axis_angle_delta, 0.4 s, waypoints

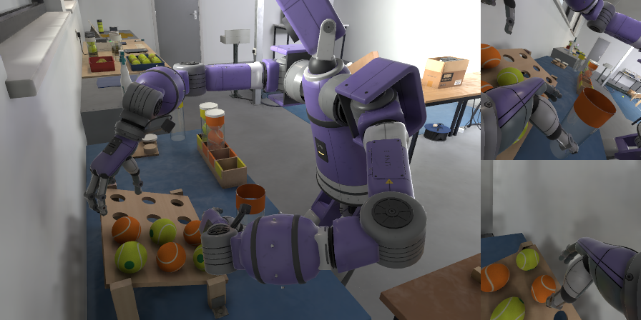R 621 57 249, 0 0 -100, 88 48 0, 78, tips 15 0 124, 24 93 125, 7 93 125, -10 40 66. L 372 118 152, -73 -41 -55, -49 87 0, 94, tips 15 7 124, 23 -101 126, 6 -101 125, -10 -40 66. Base. Camera 618 723 668, -35 -81 -46, -92 39 0

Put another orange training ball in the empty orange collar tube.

right position: -0.1 -0.6 -7.2; gripper: 7.8; thumb: 0.0 0.0 0.1; index: 0.0 0.0 0.0; middle: 0.0 0.0 0.0; ring: 0.0 0.0 0.1
left position: -5.1 -2.8 -3.7; rotation: -0.42 -0.90 -0.15 0.1; gripper: 9.3; thumb: 0.0 0.0 0.0; middle: 0.0 0.0 0.0; ring: 0.0 0.0 0.0
base: 0.0 0.0 0.0
